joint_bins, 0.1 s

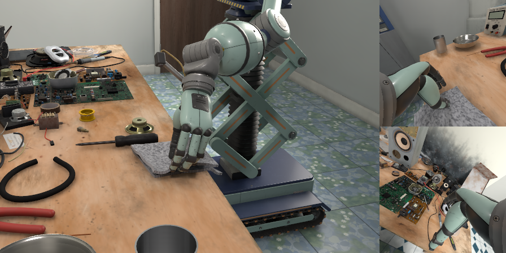R joints 97 16 -77 108 -117 102 -95, 506 29 277, 0 0 -100, 100 0 0, 96, tips 15 -12 123, 21 106 124, 4 106 125, -13 107 122. L joints 39 53 -2 43 18 -58 63, 540 804 35, 33 -1 -95, -7 -100 -2, 35, tips 12 -18 125, 20 -68 127, 4 -67 125, -13 -47 122. Torso joints 285. Camera 721 1451 404, -28 -87 -41, -95 30 2

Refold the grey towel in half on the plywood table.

128 128 128 128 128 128 128 255 128 128 128 128 128 128 128 128 128 128 128 128 136 126 121 121 121 125 125 98 128 128 128 128 127 128 128 127 128 128 128 128 128
